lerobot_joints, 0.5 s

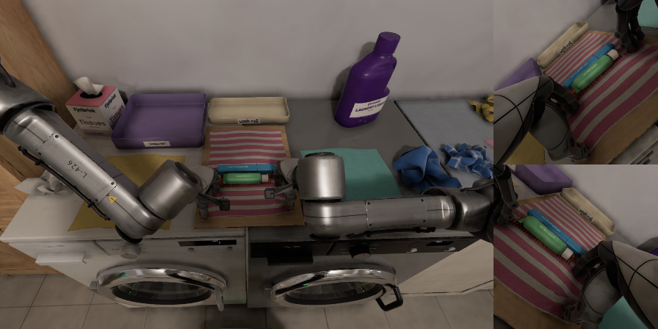R joints 47 47 -72 139 20 -95 87, 490 -98 25, -1 0 -100, 99 12 -1, 59, tips 12 14 134, 25 89 136, 7 89 135, -11 89 132. L joints 91 49 -124 142 19 -74 129, 468 95 23, -1 0 -100, -99 12 1, 63, tips 12 -11 134, 25 -90 135, 7 -90 135, -11 -91 131. Torso joints 707. Base. Head 0 49. Camera 133 0 553, 66 0 -75, 0 -100 0
{"right_j1.pos": 46.5, "right_j2.pos": 46.5, "right_j3.pos": -72.4, "right_j4.pos": 139.4, "right_j5.pos": 20.5, "right_j6.pos": -94.9, "right_j7.pos": 86.6, "right_grip.pos": 57, "right_thumb_x.pos": 12.5, "right_thumb_y.pos": 13.6, "right_thumb_z.pos": 134.3, "right_index_x.pos": 25.0, "right_index_y.pos": 88.6, "right_index_z.pos": 135.7, "right_middle_x.pos": 6.6, "right_middle_y.pos": 88.9, "right_middle_z.pos": 135.2, "right_ring_x.pos": -11.4, "right_ring_y.pos": 89.1, "right_ring_z.pos": 131.5, "left_j1.pos": 90.6, "left_j2.pos": 48.6, "left_j3.pos": -123.9, "left_j4.pos": 142.4, "left_j5.pos": 18.6, "left_j6.pos": -74.1, "left_j7.pos": 128.8, "left_grip.pos": 60, "left_thumb_x.pos": 12.2, "left_thumb_y.pos": -11.4, "left_thumb_z.pos": 134.1, "left_index_x.pos": 24.8, "left_index_y.pos": -90.0, "left_index_z.pos": 135.3, "left_middle_x.pos": 6.8, "left_middle_y.pos": -90.5, "left_middle_z.pos": 135.3, "left_ring_x.pos": -11.0, "left_ring_y.pos": -91.1, "left_ring_z.pos": 131.1, "t1.pos": 707.1, "forward.pos": 0.0, "left.pos": 0.0, "turn_left.pos": 0.0, "pan.pos": 0.0, "tilt.pos": 48.8}

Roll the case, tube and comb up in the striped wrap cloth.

{"right_j1.pos": 46.1, "right_j2.pos": 46.5, "right_j3.pos": -72.7, "right_j4.pos": 138.9, "right_j5.pos": 19.9, "right_j6.pos": -94.4, "right_j7.pos": 86.4, "right_grip.pos": 57, "right_thumb_x.pos": 12.4, "right_thumb_y.pos": 13.2, "right_thumb_z.pos": 134.3, "right_index_x.pos": 24.9, "right_index_y.pos": 88.8, "right_index_z.pos": 135.7, "right_middle_x.pos": 6.5, "right_middle_y.pos": 89.1, "right_middle_z.pos": 135.2, "right_ring_x.pos": -11.4, "right_ring_y.pos": 89.3, "right_ring_z.pos": 131.5, "left_j1.pos": 90.3, "left_j2.pos": 48.4, "left_j3.pos": -124.0, "left_j4.pos": 142.0, "left_j5.pos": 18.3, "left_j6.pos": -74.0, "left_j7.pos": 128.7, "left_grip.pos": 61, "left_thumb_x.pos": 12.3, "left_thumb_y.pos": -11.1, "left_thumb_z.pos": 134.1, "left_index_x.pos": 24.8, "left_index_y.pos": -90.2, "left_index_z.pos": 135.3, "left_middle_x.pos": 6.8, "left_middle_y.pos": -90.4, "left_middle_z.pos": 135.4, "left_ring_x.pos": -11.0, "left_ring_y.pos": -91.3, "left_ring_z.pos": 131.2, "t1.pos": 707.0, "forward.pos": 0.0, "left.pos": 0.0, "turn_left.pos": 0.0, "pan.pos": 0.0, "tilt.pos": 48.8}
